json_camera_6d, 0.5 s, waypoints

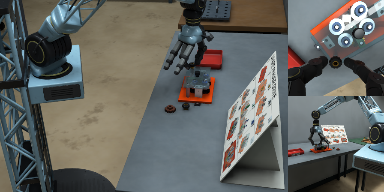R 207 -143 1934, 4 87 50, -75 36 -56, 35, tips 0 -30 176, 30 125 157, 0 28 178, -30 125 157. Camera 949, -5 -86 -50
{"arm": {"position": [0.207, -0.143, 1.934], "rotation": [0.661, 0.350, -0.663, -0.749, 0.358, -0.558], "gripper": 0.035, "thumb": [0.000, -0.030, 0.176], "index": [0.030, 0.125, 0.157], "middle": [0.000, 0.028, 0.178], "ring": [-0.030, 0.125, 0.157]}}

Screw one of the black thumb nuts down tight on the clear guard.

{"arm": {"position": [0.206, -0.143, 1.935], "rotation": [0.656, 0.354, -0.667, -0.754, 0.358, -0.551], "gripper": 0.025, "thumb": [0.000, -0.024, 0.176], "index": [0.030, 0.124, 0.157], "middle": [0.000, 0.023, 0.178], "ring": [-0.030, 0.125, 0.156]}}
